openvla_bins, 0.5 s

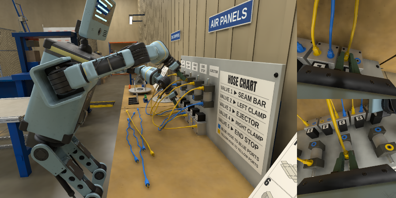R 218 -130 1150, 66 71 26, -11 -25 96, 14. L 212 53 1363, 47 84 26, -8 -25 96, 14. Base. Camera 466, -3 -97 -26

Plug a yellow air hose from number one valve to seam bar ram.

136 127 128 128 128 128 1 135 128 129 128 128 128 1 128 128 128
